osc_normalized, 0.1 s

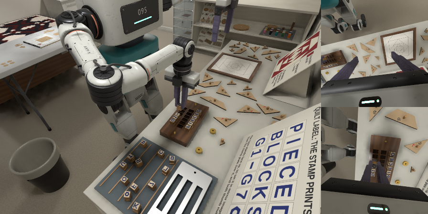R 369 -45 864, 0 0 -100, 100 8 0, 18. L 339 340 1037, 0 0 -100, 0 100 0, 128. Base. Camera 691 -540 1387, -49 56 -67, 77 63 -4

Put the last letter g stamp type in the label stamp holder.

[0.001, -0.001, -0.027, 0.000, 0.000, 0.000, 0.81, 0.000, 0.000, 0.000, 0.000, 0.000, 0.000, -1.00, 0.000, 0.000, 0.000]
